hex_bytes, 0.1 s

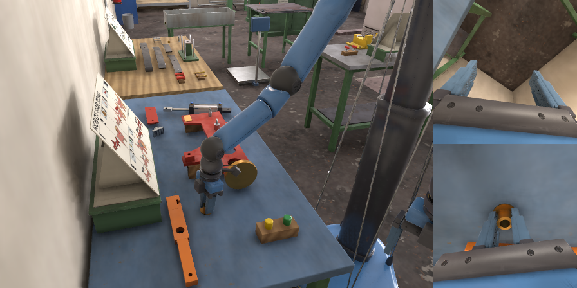R -28 748 790, -9 99 -5, 50 0 -87, 25. L 386 511 393, 0 100 0, 71 0 -70, 94. Base. Camera 765, 0 54 84, 100 0 0

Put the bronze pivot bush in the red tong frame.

80180B7C5800800800FFF800800800800800800000800800800
